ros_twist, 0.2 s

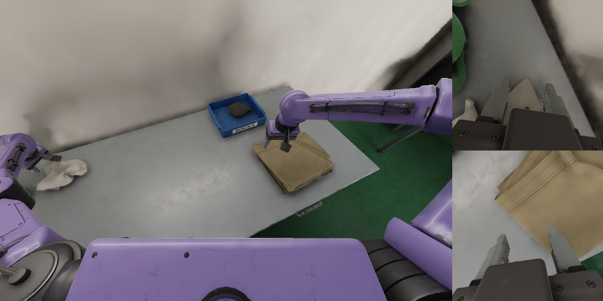R 463 -190 962, 9 0 -100, -1 -100 0, 60. L 438 845 842, 9 52 -85, 98 -18 0, 50. Base. Head 0 57. Camera 119 0 1452, 54 0 -84, 0 -100 0

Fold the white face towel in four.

right_twist: {linear: {x: 0.000, y: 0.000, z: 0.000}, angular: {x: 0.00, y: 0.00, z: 0.00}}
right_gripper: {position: 0.060}
left_twist: {linear: {x: -0.002, y: -0.001, z: -0.052}, angular: {x: 0.04, y: 0.00, z: -0.03}}
left_gripper: {position: 0.050}
cmd_vel: {linear: {x: 0.000, y: 0.000}, angular: {z: 0.00}}
head: {pan: 0.00, tilt: 0.00}
